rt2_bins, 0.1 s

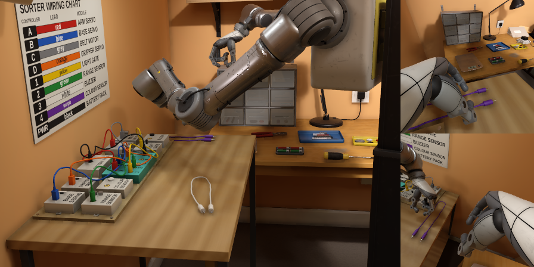R 601 -248 242, -12 32 -94, 94 34 0, 10, tips 17 32 122, 18 69 123, 7 47 80, -11 44 71. L 617 -26 74, -51 -21 -84, -38 92 0, 11, tips 16 -31 123, 18 -70 124, 7 -47 80, -11 -43 71. Base. Camera -345 1419 545, 52 -81 -28, -85 -53 -4

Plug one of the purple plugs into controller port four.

0 128 128 128 128 128 128 231 128 128 128 128 128 128 128 128 128 128 128 128 118 123 127 117 124 128 229 128 128 128 128 128 128 128 128 128 128 128 128 128 128 128
